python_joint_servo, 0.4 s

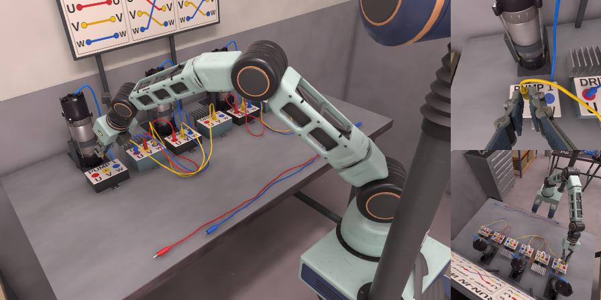R joints -36 42 -9 73 -12 26 28, 720 348 135, 63 16 -76, 21 -98 -3, 11. Torso joints 243. Base. Camera -204 596 715, 65 -51 -56, -63 -77 -4
arm.servo_j([-0.633, 0.732, -0.163, 1.279, -0.202, 0.462, 0.495])
arm.gripper.move(0.011)
torso.move(0.243)
base.move(0.000, 0.000, 0.000)

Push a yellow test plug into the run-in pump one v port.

arm.servo_j([-0.654, 0.789, -0.199, 1.318, -0.232, 0.339, 0.516])
arm.gripper.move(0.000)
